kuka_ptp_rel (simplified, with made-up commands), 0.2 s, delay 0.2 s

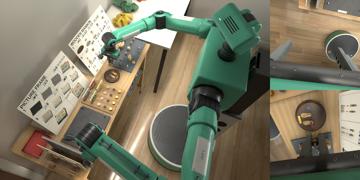R joints 71 17 -76 75 -109 93 149, 664 -49 130, -1 0 -100, 100 -6 -1, 16. L joints 11 104 -3 106 105 -94 15, 436 564 365, 0 0 -100, 0 -100 0, 110. Torso joints 649. Base. Camera 245 717 1252, 15 -48 -86, -93 -36 4

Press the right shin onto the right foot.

R: PTP_REL {A1 -0.96, A2 -0.98, A3 -0.69, A4 -1.17, A5 -0.96, A6 -1.44, A7 -0.48}
R: GRIP(0.4)
L: PTP_REL {A1 -0.02, A2 0.02, A3 0.04, A4 0.05, A5 0.01, A6 0.00, A7 0.05}
